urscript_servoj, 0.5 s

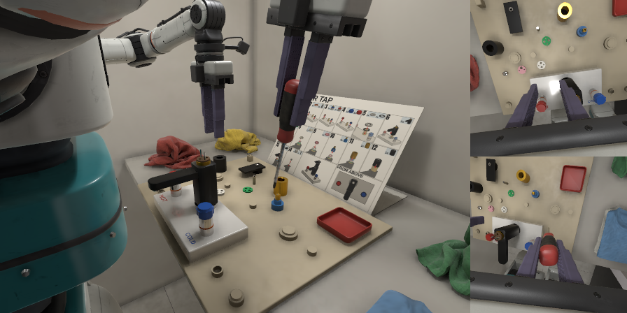R joints 115 42 -91 109 -63 87 -111, 395 -112 302, 0 21 -98, 0 -98 -21, 29. L joints 92 41 -78 115 97 -101 75, 392 154 215, 0 0 -100, 0 -100 0, 44. Torso joints 357. Base. Camera 117 -397 382, 49 79 -36, 85 -53 -2
servoj([1.9988, 0.7363, -1.5834, 1.9067, -1.0982, 1.5248, -1.9409]) # right
rq_move(198) # right
servoj([1.6071, 0.7227, -1.3700, 2.0155, 1.6878, -1.7639, 1.3059]) # left
rq_move(168) # left
set_torso([0.357])
set_base([0.000, 0.000, 0.0000])

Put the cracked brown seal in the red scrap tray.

rq_move(254) # right
servoj([1.6251, 0.5976, -1.3559, 2.1394, 1.7414, -1.7554, 1.5613]) # left
set_base([0.000, 0.000, 0.0002])
